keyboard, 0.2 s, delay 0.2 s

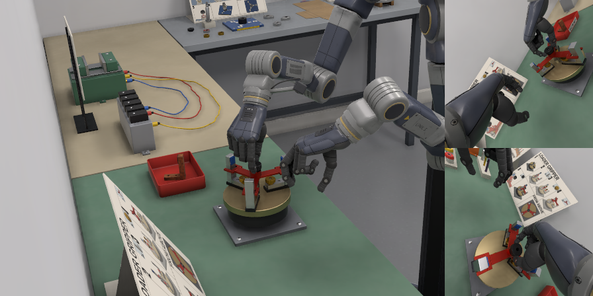R 22 669 1267, 0 100 0, -46 0 -89, 13, tips 8 27 124, 22 65 125, 6 45 70, -10 41 62, -21 41 56. L 125 632 1101, -23 97 -11, 95 20 -22, 46, tips 15 -16 125, 24 -77 125, 6 -77 125, -10 -40 66, -21 -39 59. Base. Camera 1673, -3 44 90, 100 8 0

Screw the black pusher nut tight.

R> thumb -2 -13 2 index -3 12 2
